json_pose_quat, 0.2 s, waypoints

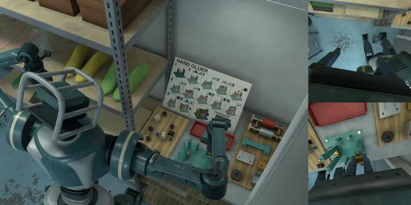R 297 -510 151, 0 0 -100, -21 -98 0, 19. L 229 221 432, 0 0 -100, -34 -94 0, 110. Base. Camera -451 -490 1421, 59 20 -79, 29 -96 -2
{"right": {"position": [0.297, -0.510, 0.151], "rotation": [0.001, 0.995, -0.104, 0.001], "gripper": 0.019}, "left": {"position": [0.229, 0.221, 0.432], "rotation": [0.000, -0.985, 0.173, 0.001], "gripper": 0.110}, "base": [0.000, 0.000, 0.000]}

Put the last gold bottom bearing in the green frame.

{"right": {"position": [0.297, -0.510, 0.147], "gripper": 0.015}}
